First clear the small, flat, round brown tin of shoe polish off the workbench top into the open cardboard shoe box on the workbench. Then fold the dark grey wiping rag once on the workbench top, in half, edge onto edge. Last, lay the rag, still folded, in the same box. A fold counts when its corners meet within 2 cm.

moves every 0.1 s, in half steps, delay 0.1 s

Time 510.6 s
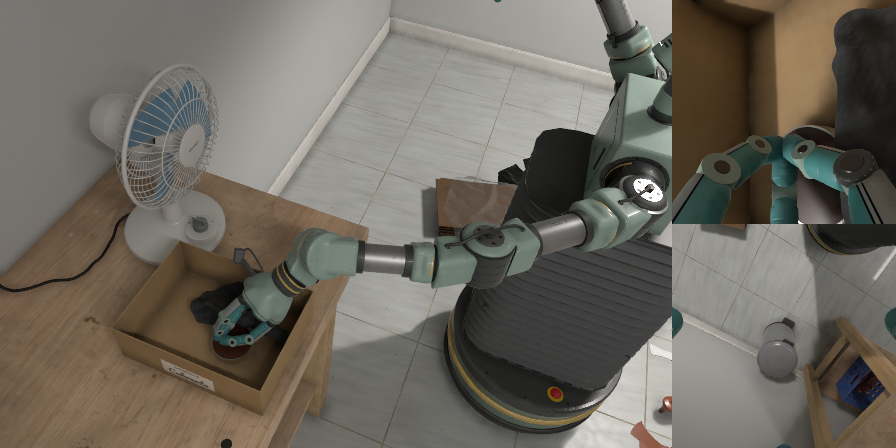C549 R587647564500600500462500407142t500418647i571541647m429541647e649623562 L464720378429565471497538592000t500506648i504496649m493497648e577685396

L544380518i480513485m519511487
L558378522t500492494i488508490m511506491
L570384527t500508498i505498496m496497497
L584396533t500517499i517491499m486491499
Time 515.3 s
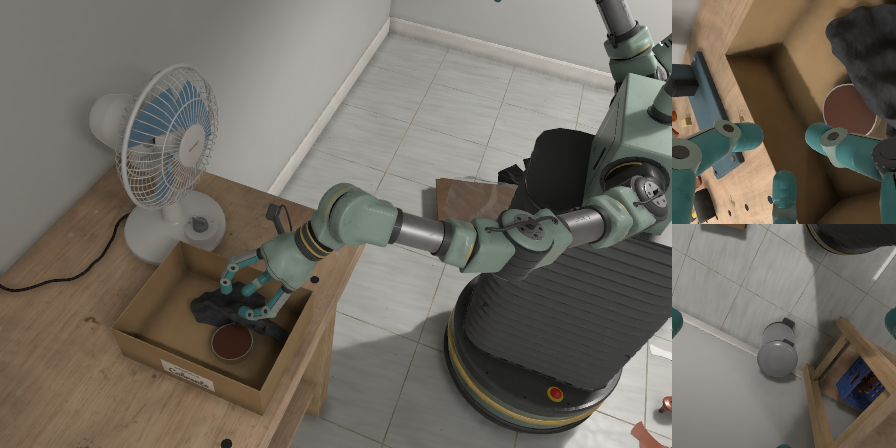C549 R588647564500600500462500407142t500418647i571541647m429541647e649623562 L473695379431570483538556574035t500526646i522487647m478488646e582671393

L488558516
L488570514496502500500
L490574512
L494568508
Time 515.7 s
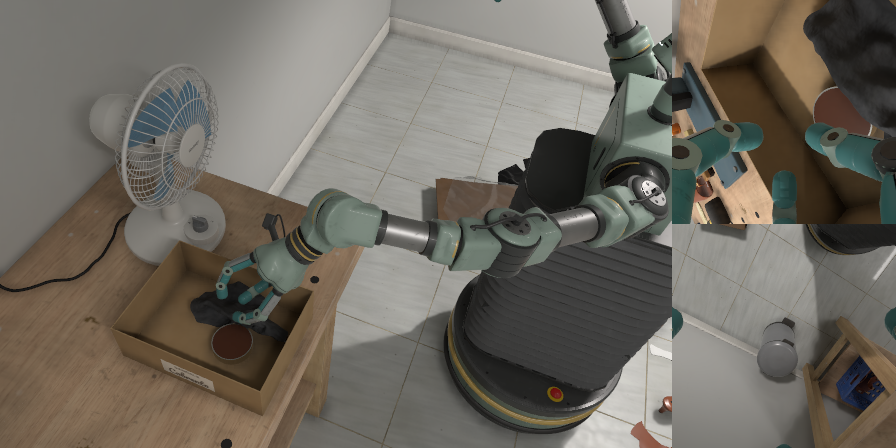C549 R588647564500600500462500407142t500418647i571541647m429541647e649623562 L470704381432571480543560568035t500526646i522487647m478488646e580674394

L496558508
L498548508
L500540506
L502526504
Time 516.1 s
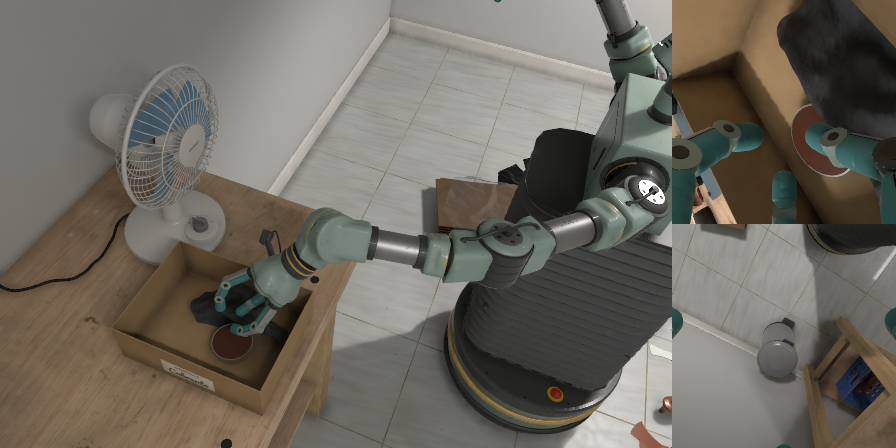C549 R588647564500600500462500407142t500418647i571541647m429541647e649623562 L468715382432570480542560568035t500526646i522487647m478488646e580680393

hold
hold
hold
hold
hold
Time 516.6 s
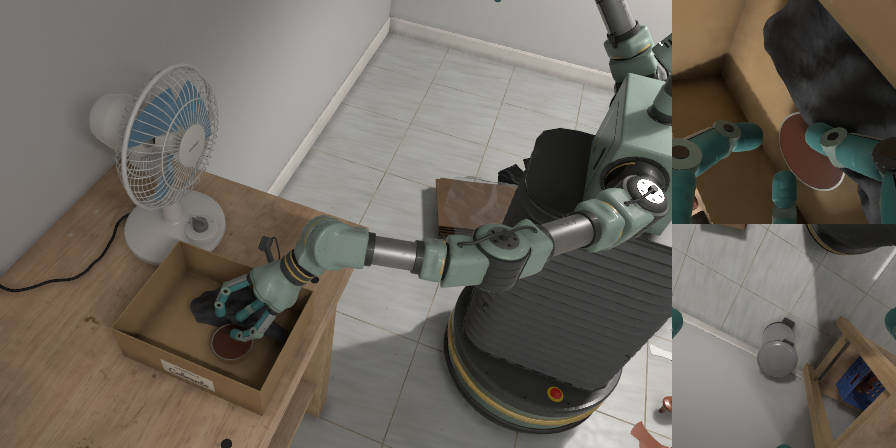C549 R588647564500600500462500407142t500418647i571541647m429541647e649623562 L468719382432570480542560568035t500526646i522487647m478488646e579682393

hold
L506496500
L506498500
L504498498
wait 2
L504496500502500498500
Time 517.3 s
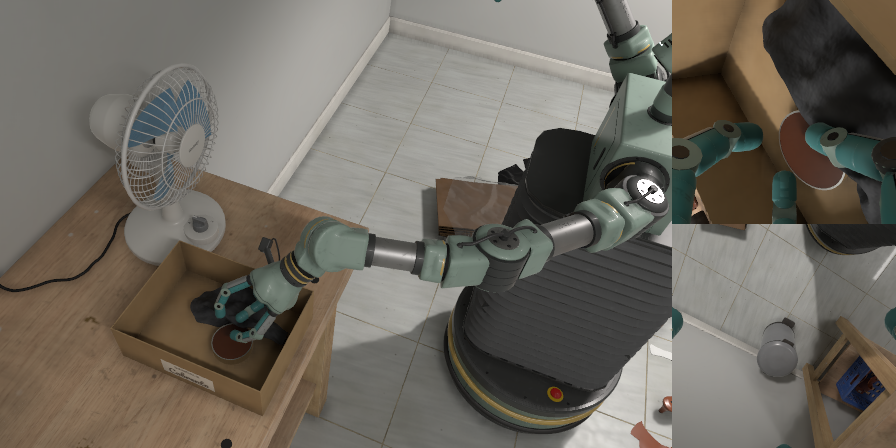C549 R588647564500600500462500407142t500418647i571541647m429541647e649623562 L468719382432570480542560568035t500526646i522487647m478488646e579682393

hold
L504498498500498500500
L504498498
L504498494498496502500
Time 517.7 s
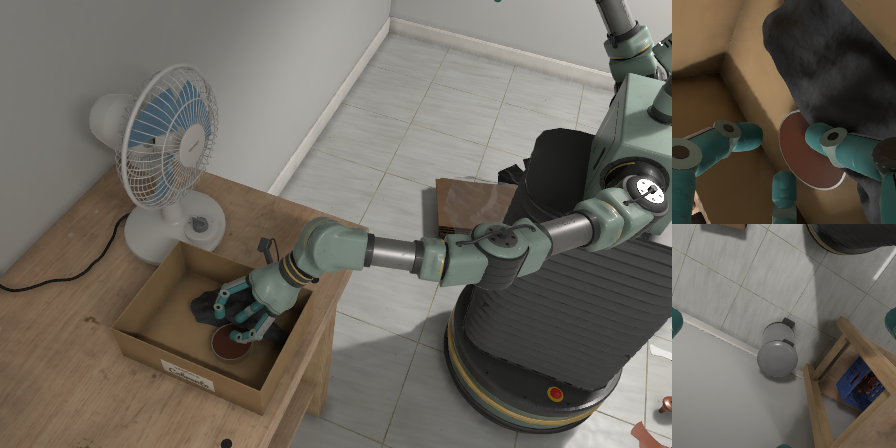C549 R588647564500600500462500407142t500418647i571541647m429541647e649623562 L468719382432571480542560568035t500526646i522487647m478488646e579682394

L502498492500496504500
L502498490500494504500
L500498488498492504500
L500496486498492504500
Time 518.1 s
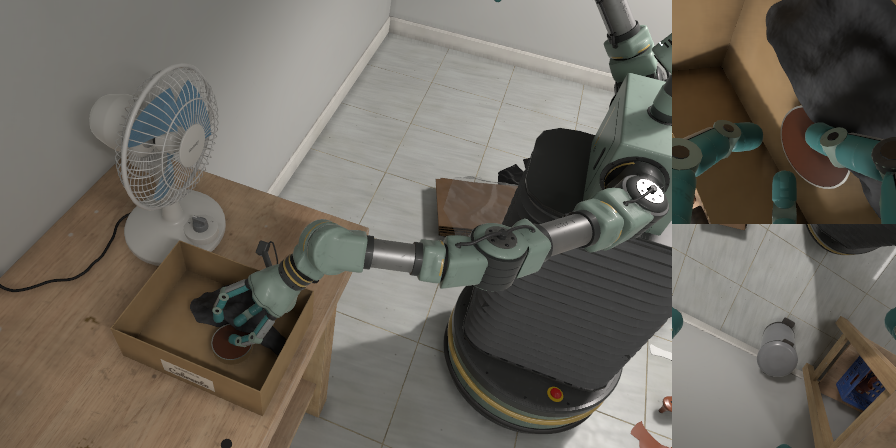C549 R588647564500600500462500407142t500418647i571541647m429541647e649623562 L467720380432570478540561569035t500526646i522487647m478488646e579683394

L500496488498492506500
L502496486498492506500
L502498486498492506500
L500498486498492504500
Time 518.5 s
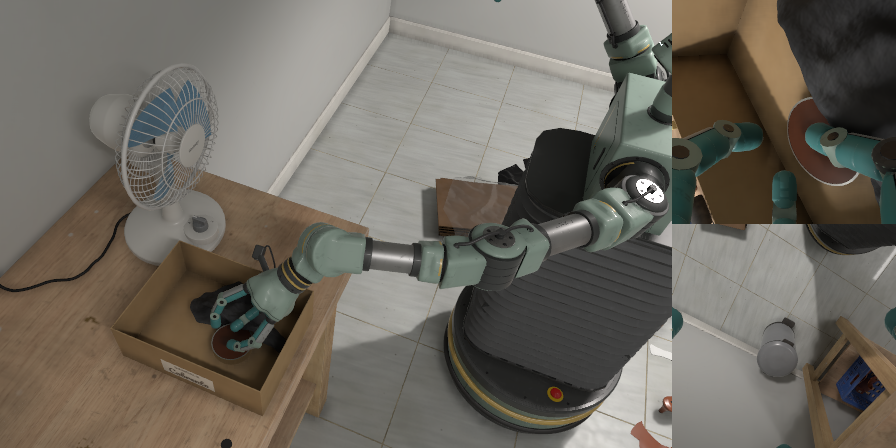C549 R588647564500600500462500407142t500418647i571541647m429541647e649623562 L467720377431567473534563570035t500526646i522487647m478488646e578683394

L500496488498492504500
L500496490498492504500
L504496492
L504498494498496502500
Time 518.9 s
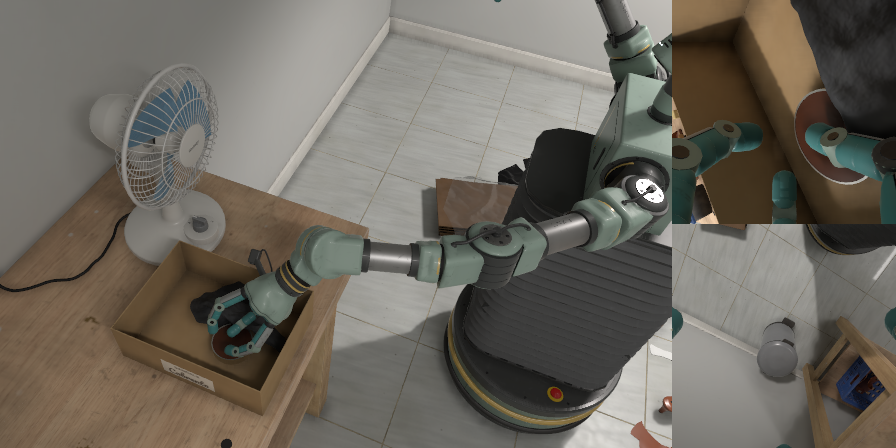C549 R588647564500600500462500407142t500418647i571541647m429541647e649623562 L466720374431566470530564571035t500526646i522487647m478488646e578684396

hold
hold
hold
hold
L510484516502506498500
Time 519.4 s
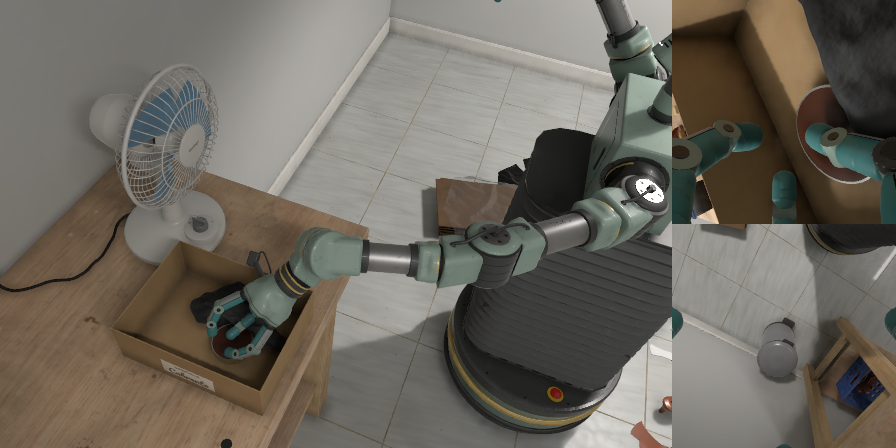C549 R588647564500600500462500407142t500418647i571541647m429541647e649623562 L466720374431565469529564571035t500526646i522487647m478488646e577684396

L514474530504514494500
L516474540504520490500
L518486540504520490500
L514502532502516492500
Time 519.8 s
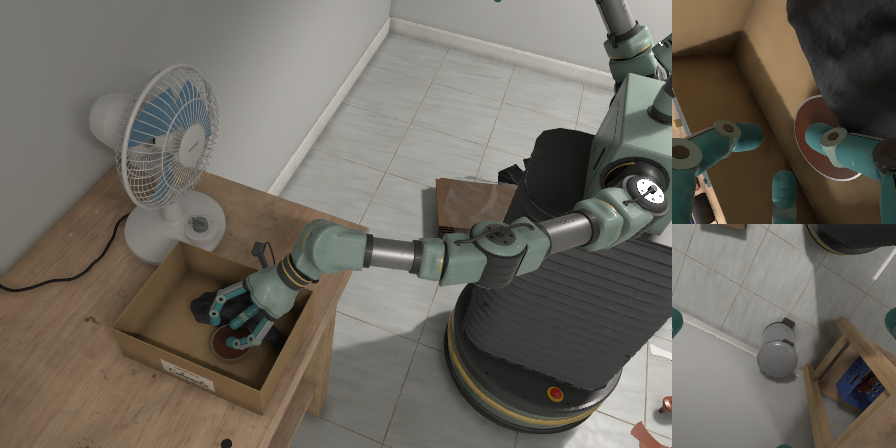C549 R588646564500600500462500407142t500418647i571541647m429541647e649623562 L467717379431569476538562569035t500526646i522487647m478488646e578682395

L510510520
L506516510502504498500
L506518504
L506512502
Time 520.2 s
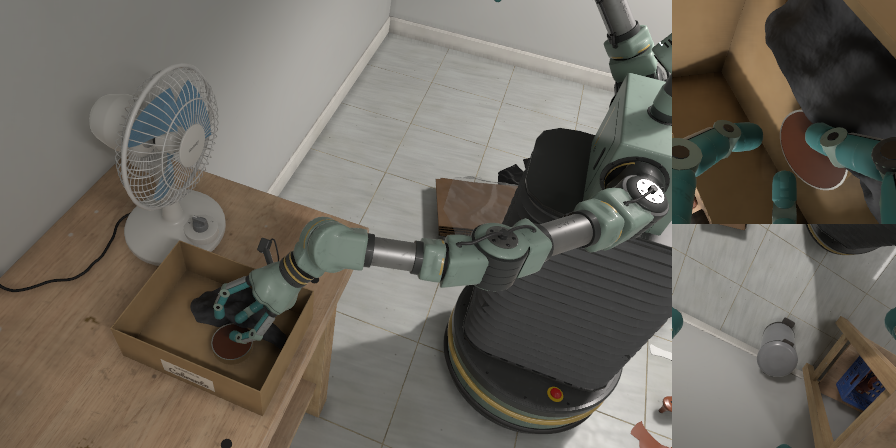C549 R588647564500600500462500407142t500418647i571541647m429541647e649623562 L468720382432570480542560568035t500526646i522487647m478488646e579682394

hold
hold
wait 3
L506498500
hold
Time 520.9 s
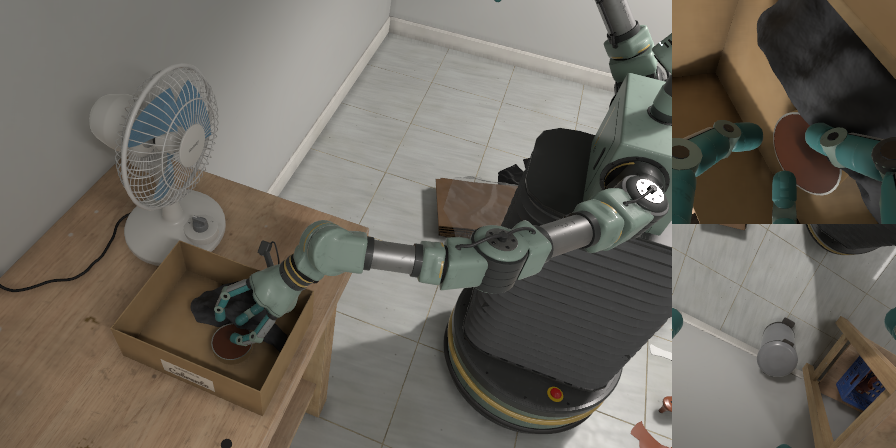C549 R588647564500600500462500407142t500418647i571541647m429541647e649623562 L468721381432571480542560568035t500526646i522487647m478488646e579683393

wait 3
L504498500498500500500
L504502498
L504504496498502500500
L504502496
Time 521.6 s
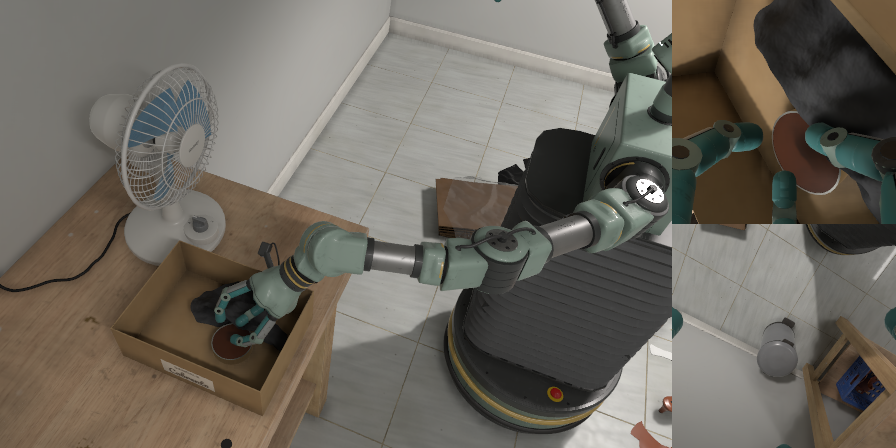C549 R588647564500600500462500407142t500418647i571541647m429541647e649623562 L468722381432570480542560568035t500525646i522487647m478488646e579684393

hold
L504500498t500502501
hold
L504502500t500503501
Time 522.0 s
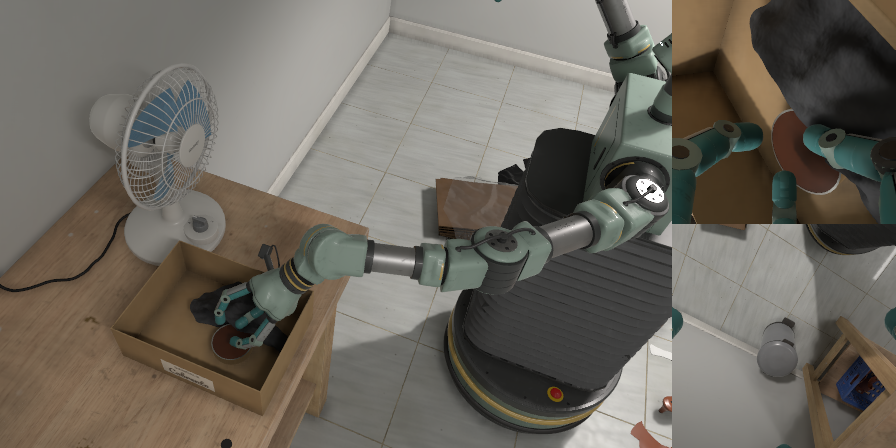C549 R588647564500600500462500407142t500418647i571541647m429541647e649623562 L468722380432570480543560567034t500524646i522487647m478488646e579684393

L502502498500498500500
L502500496498496500500t500504502
L502500494498494502500t500505502
L502502490498492502500
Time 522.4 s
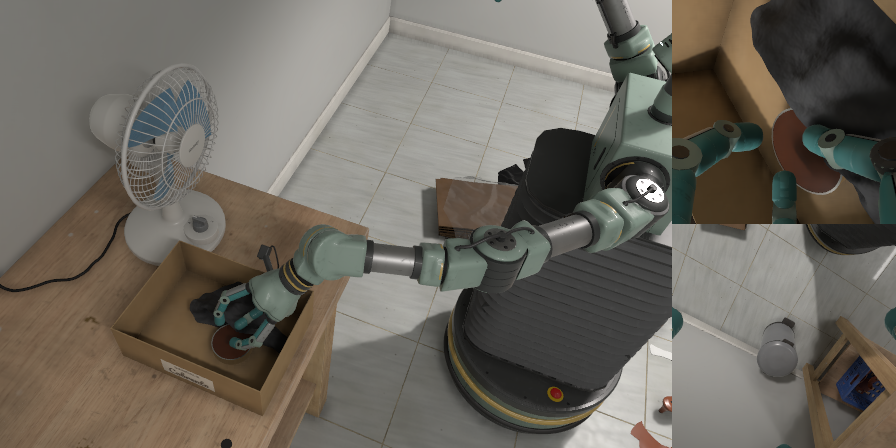C549 R588647564500600500462500407142t500418647i571541647m429541647e649623562 L468722380432570479541561568034t500524646i522487647m478488646e579684394

L500502488498492504500t500505502
L500502486498490504500t500506502
L500502486498490506500
L500502484496488506500t500506502
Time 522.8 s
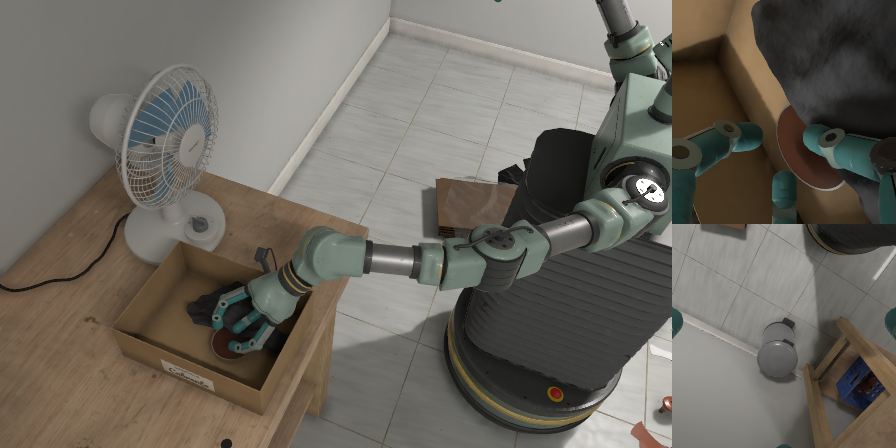C549 R588647564500600500462500407142t500418647i571541647m429541647e649623562 L467722377432568475536562570034t500524646i522487647m478488646e578684394

L500504484496488506500t500507502
L500502486496488504500
L500502488498490504500
L500502488498492504500t500507502
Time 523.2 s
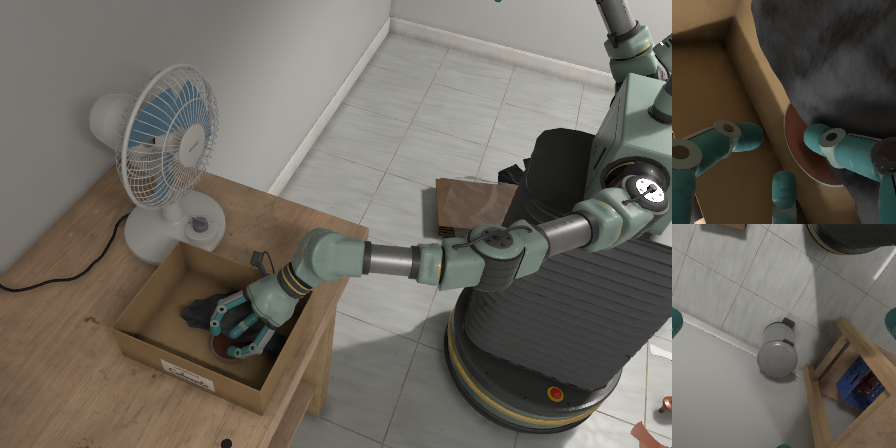C549 R588647564500600500462500407142t500418647i571541647m429541647e648623562 L467722375431566470530564571035t500525646i522487647m478488646e578685395

L500504490498494502500t500507502
hold
hold
hold
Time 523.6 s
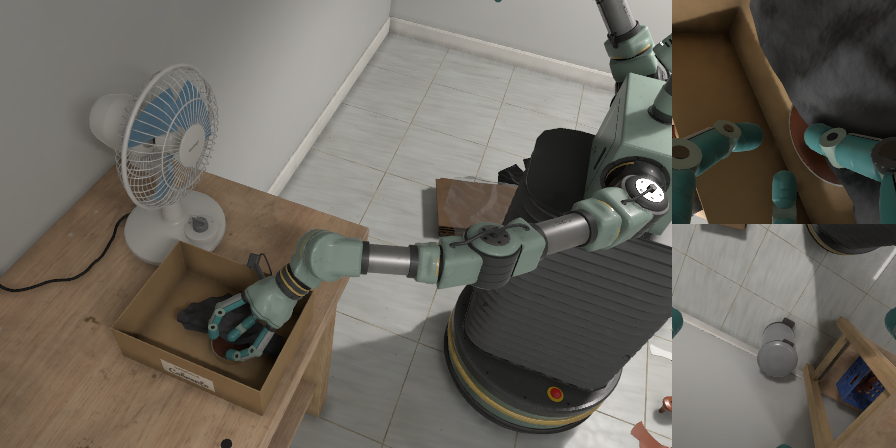C549 R588647564500600500462500407142t500418647i571541647m429541647e648623562 L466722374431565468527564572035t500525646i522487647m478488646e577685396

L506482500506498502500
L510460502514494506500t500508502
L516434504524492510500
L524416508530490512500t500499500
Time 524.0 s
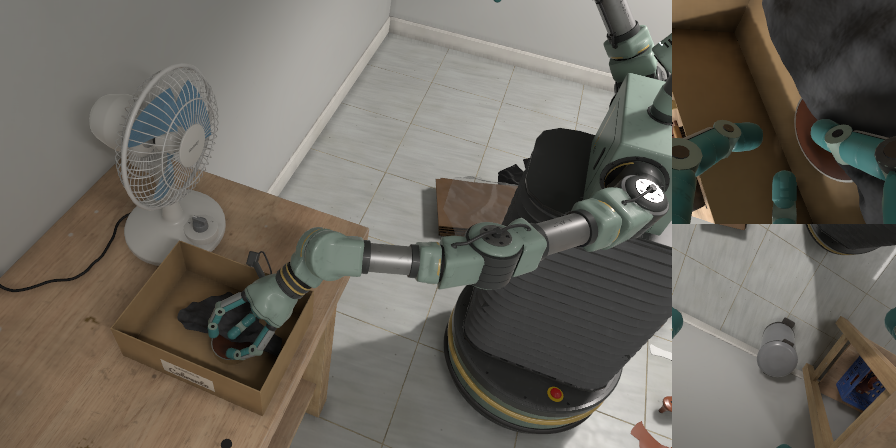C549 R587647564500600500462500407142t500418647i571541647m429541647e648623562 L467718373431566470524560577040t500532648i522487647m478488646e579683394

L532404510534490514500t500495499
L534400508536490514500t500494498
L536404498538490514500
L536408486538488512500
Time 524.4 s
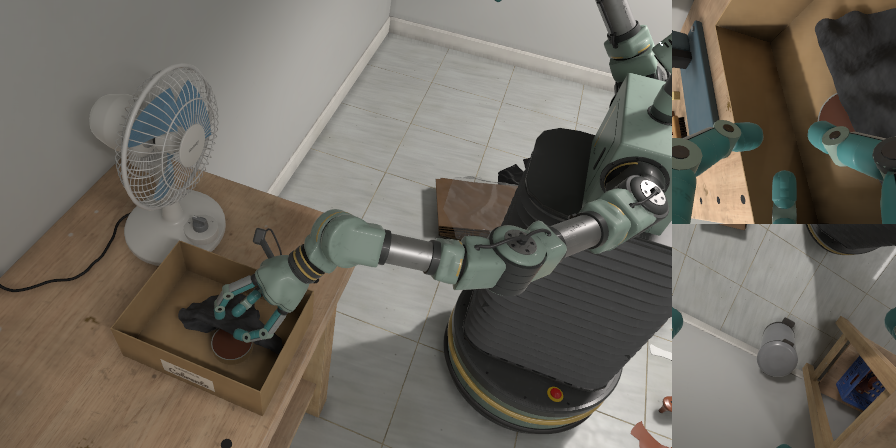C549 R588646564500600500462500407142t500418647i571541647m429541647e649623562 L471704375427565478516546587036t500527647i522487647m478488646e583678388

L536414470540488512500
L536416462538488514500
L538422450538488514500
L538428448534490514500
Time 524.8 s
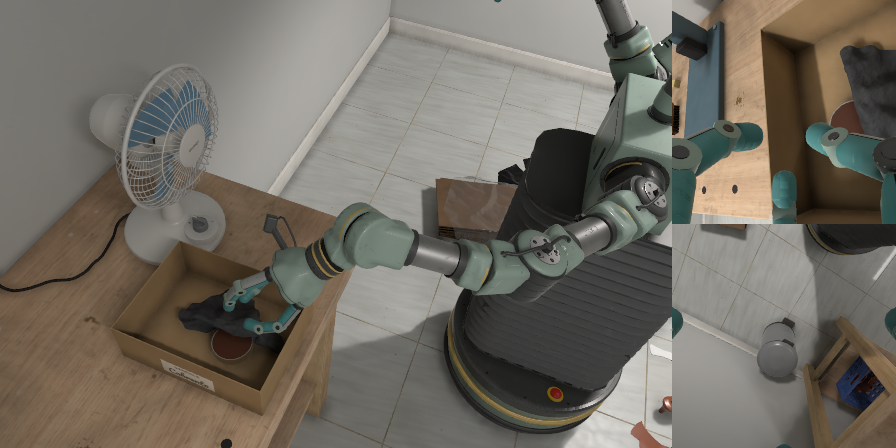C549 R588647564500600500462500407142t500418647i571541647m429541647e649623562 L477688369423563489505523597036t500526646i522487647m478488646e589673381

L532440452530492510500
L524456464522494508500
L516472480
hold
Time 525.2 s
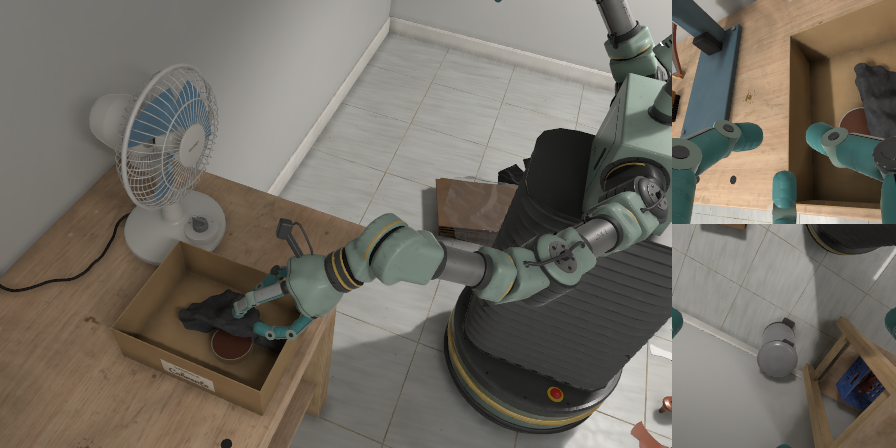C549 R588646564500600500462500407142t500418647i571541647m429541647e649623562 L480680362420560495501509600036t500526646i522487647m478488646e592671379

hold
hold
L496510512490502498500t500504500i504498500m496497500
L490524524480506494500t500505500i505497500m495497500
L480540538468510490500
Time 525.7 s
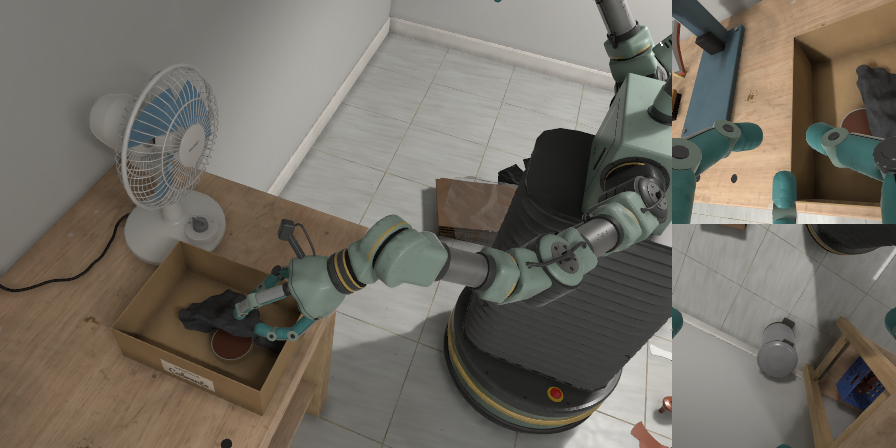C549 R588647564500600500462500407142t500418647i571541647m429541647e649623562 L480680362420560494501511599040t500528646i523486647m476486646e591671379

L478546544462514488500
L476550550458514488500
L476552548458514488500
L476552546458514488500
